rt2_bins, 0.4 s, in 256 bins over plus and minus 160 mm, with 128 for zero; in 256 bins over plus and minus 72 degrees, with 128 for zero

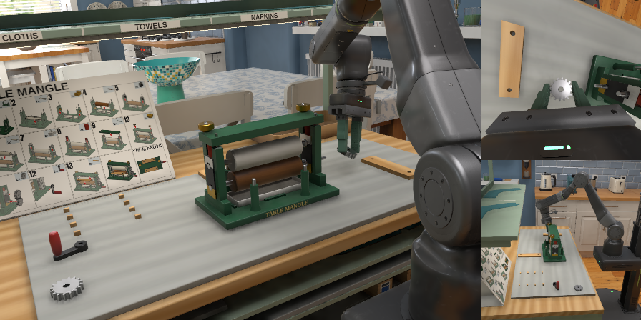R 520 -210 859, -21 24 -95, -23 93 29, 42. Base. Camera -240 480 1184, 84 -44 -32, -49 -87 -7

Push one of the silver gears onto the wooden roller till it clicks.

0 126 129 137 141 110 144 179 128 128 128
